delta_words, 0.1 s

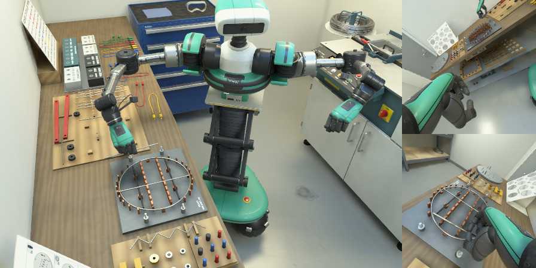R -253 875 973, 18 98 12, 44 2 -90, 0, tips 18 37 106, 19 52 108, 7 45 64, -10 43 56, -22 42 51. L 516 770 987, 0 100 -1, 86 1 50, 5, tips 18 -32 106, 18 -61 108, 6 -44 74, -10 -41 66, -22 -39 59. Base. Camera 965, 1 63 78, 100 -1 0

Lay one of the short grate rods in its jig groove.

R right 31 near 45 tipnear 2 cw 2t501504498i501497498m500499501r500500500l500500500 L right 0 open 1t500501500i500501500m500500500r500500500l500500499 B500500500
